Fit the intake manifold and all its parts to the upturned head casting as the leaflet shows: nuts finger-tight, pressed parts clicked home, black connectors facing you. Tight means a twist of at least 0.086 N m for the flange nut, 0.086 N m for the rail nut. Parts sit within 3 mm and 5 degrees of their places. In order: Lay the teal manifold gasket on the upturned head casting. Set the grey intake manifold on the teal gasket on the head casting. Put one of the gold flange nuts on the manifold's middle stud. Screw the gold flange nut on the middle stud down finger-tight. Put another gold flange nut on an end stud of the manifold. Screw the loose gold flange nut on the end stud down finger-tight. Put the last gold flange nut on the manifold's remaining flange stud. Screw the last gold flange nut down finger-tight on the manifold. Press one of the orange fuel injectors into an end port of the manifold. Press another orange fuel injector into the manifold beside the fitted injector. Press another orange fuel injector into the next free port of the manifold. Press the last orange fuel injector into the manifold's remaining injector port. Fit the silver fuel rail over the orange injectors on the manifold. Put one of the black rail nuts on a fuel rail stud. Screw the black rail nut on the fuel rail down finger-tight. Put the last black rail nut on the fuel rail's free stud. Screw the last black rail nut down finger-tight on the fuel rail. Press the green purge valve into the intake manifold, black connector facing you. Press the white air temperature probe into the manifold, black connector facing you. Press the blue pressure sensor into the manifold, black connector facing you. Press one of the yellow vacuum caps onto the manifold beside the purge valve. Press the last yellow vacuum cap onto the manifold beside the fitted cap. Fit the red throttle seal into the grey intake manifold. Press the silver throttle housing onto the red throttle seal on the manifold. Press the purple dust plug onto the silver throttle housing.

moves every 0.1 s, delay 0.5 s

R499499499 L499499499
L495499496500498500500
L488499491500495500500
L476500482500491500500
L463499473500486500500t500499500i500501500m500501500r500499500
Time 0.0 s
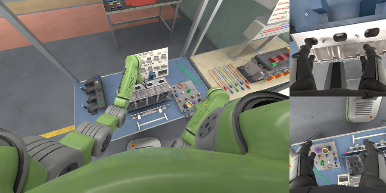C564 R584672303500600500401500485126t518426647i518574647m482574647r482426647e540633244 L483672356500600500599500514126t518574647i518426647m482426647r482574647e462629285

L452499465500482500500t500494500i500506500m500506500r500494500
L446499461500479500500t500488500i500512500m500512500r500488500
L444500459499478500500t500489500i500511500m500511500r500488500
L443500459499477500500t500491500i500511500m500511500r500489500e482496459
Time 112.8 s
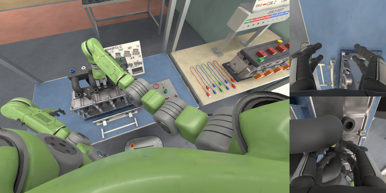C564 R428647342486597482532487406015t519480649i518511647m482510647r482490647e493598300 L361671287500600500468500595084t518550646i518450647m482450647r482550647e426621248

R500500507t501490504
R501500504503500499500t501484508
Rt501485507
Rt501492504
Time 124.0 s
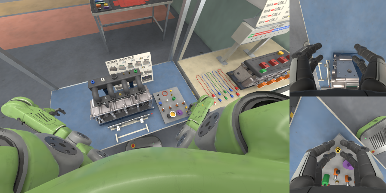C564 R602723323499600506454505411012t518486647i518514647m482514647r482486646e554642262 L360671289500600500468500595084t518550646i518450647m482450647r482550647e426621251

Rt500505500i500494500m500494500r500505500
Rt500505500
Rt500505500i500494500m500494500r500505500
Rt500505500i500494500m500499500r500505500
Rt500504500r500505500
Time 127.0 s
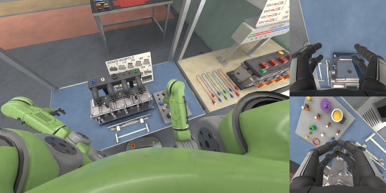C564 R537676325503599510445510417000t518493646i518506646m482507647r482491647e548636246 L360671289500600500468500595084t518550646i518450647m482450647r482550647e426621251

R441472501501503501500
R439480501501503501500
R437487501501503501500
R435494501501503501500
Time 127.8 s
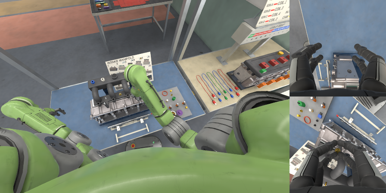C564 R488650327504599512439512422000t518493646i518506646m482507647r482491647e533621268 L361671289500600500468500595084t518550646i518450647m482450647r482550647e426621251

R440509501502503501500
R451518501i500496498
R464524500501501502500
R480523499501501502500
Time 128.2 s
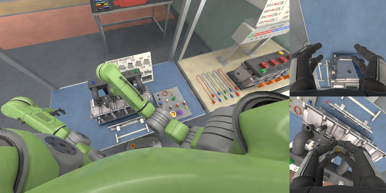C564 R461649327506599512435513425000t518493646i518506646m482507647r482491647e514617277 L361671289500600500468500595084t518550646i518450647m482450647r482550647e426621251

R491517499
R498510500
hold
R501500499
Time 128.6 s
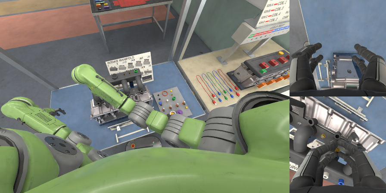C564 R436654328508599513433515428000t518493646i518506646m482507647r482491647e496615282 L361671289500600500468500595084t518550646i518450647m482450647r482550647e427621251

hold
hold
hold
hold
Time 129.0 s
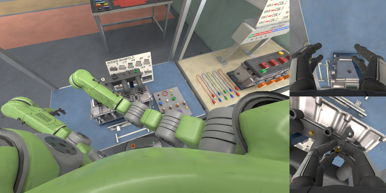C564 R430662328507599513432515428000t518493646i518506646m482507647r482491647e492615283 L361671289500600500468500595084t518550646i518450647m482450647r482550647e427621251

hold
R503499499
hold
hold
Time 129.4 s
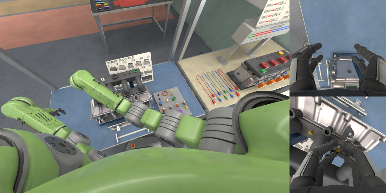C564 R430662328506599514432514428000t518493646i518506646m482507647r482491647e492615282 L361671289501600500468500595084t518550646i518450647m482450647r482550647e427621251

Rt500502499
Ri500497499
hold
hold
hold
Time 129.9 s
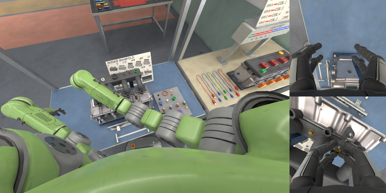C564 R430662328506599514432514428000t518493646i518506646m482507647r482491647e493616282 L361671289501600500468500595084t518550646i518450647m482450647r482550647e427621251

Ri500497498
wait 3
R501501499
R501503499500500501500i500496499
R502505499
R502507499
R501508499
R501506499
R501504499
hold
R502500499
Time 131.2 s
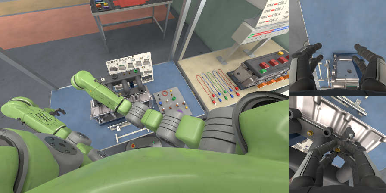C564 R430663328506599514432514428000t518493646i518506646m482507647r482491647e493616282 L361671289501600500468500595084t518550646i518450647m482450647r482550647e427621251

hold
hold
R501499499
Ri500497499m500495498
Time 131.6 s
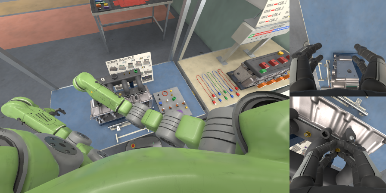C564 R430666328506599514432514428000t518493646i518506646m482507647r482491647e494617282 L361671289501600500468500595084t518550646i518450647m482450647r482550647e427621251

Rt500499500i500500499m500498499r500502499
Rt500497500i500504500m500501499r500500499
Rt500496501i500505501m500503500r500499500
Rt500498500i500504501
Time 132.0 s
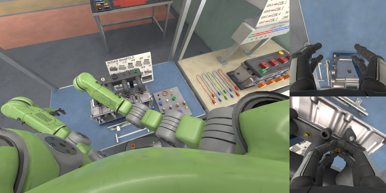C564 R430667328505599514432514428000t518493646i518506646m482507647r482491647e494617282 L361671289501600500468500595084t518550646i518450647m482450647r482550647e427621251

Rt500499500
Rr500499500
Rt500501500i500499500
hold
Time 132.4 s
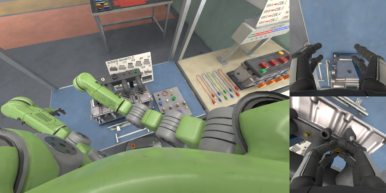C564 R430667328505599514432514428001t518491646i518508646m482508646r482491646e494617282 L361671289500600500468500595084t518550646i518450647m482450647r482550647e427621251

R502496499
R501491499
R501484499
R501475499
R501471500500496500500t500504500i500495500m500495500r500505500
R500471502499489500500
R500478503498481500500t500504500i500495500m500495500r500505500
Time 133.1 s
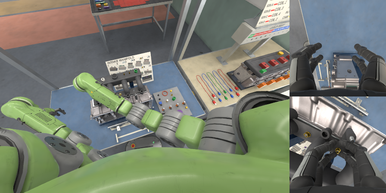C564 R430666328505599514432514428004t518490646i518510647m482510647r482490646e494617282 L361671289501600500468500595084t518550646i518450647m482450647r482550647e427621251

R499486505497474500500t500503499i500495498m500495498r500504498
R498493506497469499500t500507497i500489495m500490495r500510495
R497496507497466499500t500504498i500493497m500493497r500506497
R497500507497465499500
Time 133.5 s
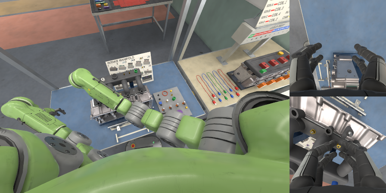C564 R430657328505599514433513427002t518491646i518509647m482509647r482491647e493615283 L361671289501600500468500595084t518550646i518450647m482450647r482550647e427621251

R497503507497465499500
R498511506497468499500m500495497r500505498
R499521505498474499500
R500531503499481499500m500495498
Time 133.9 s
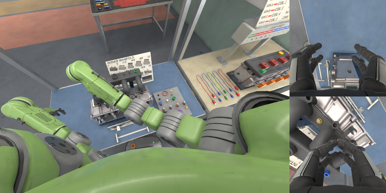C564 R429651331500599511468510406000t518494647i518506647m482506647r482494646e492610286 L361671289500600500468500595084t518550646i518450647m482450647r482550647e427621251

R500533501499488500500i500494497m500495498
R501530500
R501521499t500503498
R499512499501500503500i500495498r500504498
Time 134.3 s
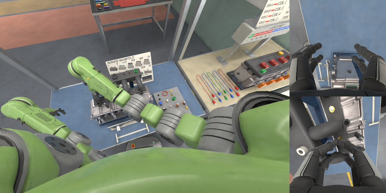C564 R427653333499600506511506401000t518494647i518506647m482506647r482494646e491608288 L361671289500600500468500595084t518550646i518450647m482450647r482550647e427621251

R494504500500500508500
R494500496498500508500
R497499486494500504500t500503499
R500500477491500500500
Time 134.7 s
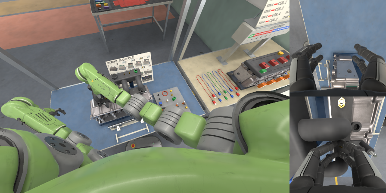C564 R427666334499600503531504405000t518494647i518506647m482506647r482494646e491610289 L361671289500600500468500595084t518550646i518450647m482450647r482550647e427621250

R502501471490499498500t500504498i500499499
R507502475494499493500i500503500m500497498
R515502489501500485500
R515499506507500485500t499510496i500497498m500491496r500509496
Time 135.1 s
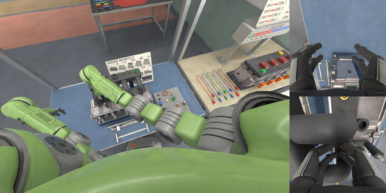C564 R425669335492600503531505405000t518493646i518504646m482506646r482494646e493612289 L361671289500600500468500595084t518550646i518450647m482450647r482550647e427621250

R508498517508500493500t500511495i500490496m500487494r500513494
R502499522509500500500t500511495r500513494
R501500525509500502500i500489496m500486494
R496501517506500507500
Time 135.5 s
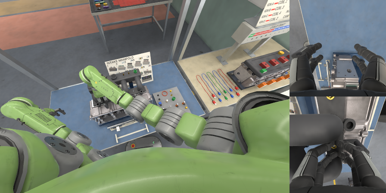C564 R426669326496600493531494405000t519489647i518501644m482506646r482493646e492612287 L360671288500600500468500595084t518550646i518450647m482450647r482550647e426621249

R489501504499500514500t500510496i500490496m500486494r500508497
R487500488493500514500t500505498i500498499m500495498r500501500
R494498480492500507500m500495498r500500499
R501498477491500501500t500504498i500498499m500495497r500500499
